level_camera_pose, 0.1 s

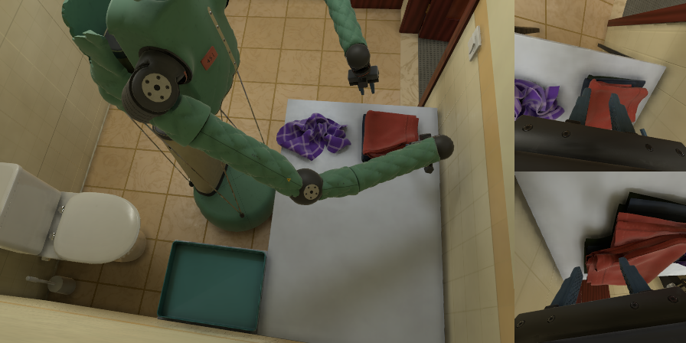R 474 1443 688, -6 87 48, -99 1 -15, 60. L 298 1384 915, 30 95 -10, 94 -31 -12, 31. Base. Camera 1547, -10 92 38, 99 11 0
R618861422494587548401501485060 L575846479530595490594469488031 B500500500

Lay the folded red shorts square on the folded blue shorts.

R620862423492587549401500484060 L574846479
